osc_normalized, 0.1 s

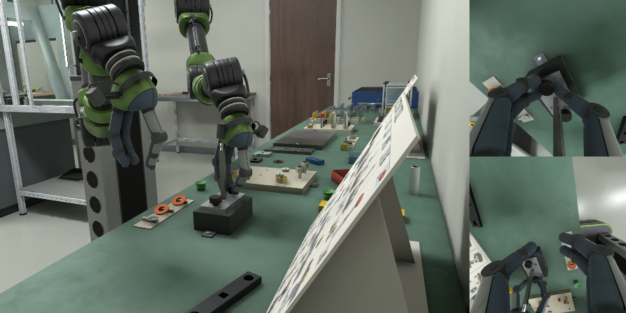R 503 -452 162, 0 0 -100, -100 -1 0, 35, tips 0 -26 145, 12 26 147, -12 26 147. L 566 -262 71, -9 -7 -99, 91 -41 -5, 19, tips 0 19 144, 12 -19 147, -12 -16 146. Base. Camera 1012 -899 313, -55 81 -23, 83 56 -3

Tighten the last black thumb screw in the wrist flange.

[0.000, 0.000, 0.000, 0.000, 0.000, 0.000, 0.44, 0.000, 0.000, 0.000, 0.000, 0.000, 0.000, 0.000, 0.000, 0.000, 0.001, 0.004, 0.001, 0.004, 0.004, 0.346, 0.63, 0.000, 0.000, 0.000, 0.000, 0.000, 0.000, 0.000, 0.000, 0.000, 0.000, 0.000, 0.000]
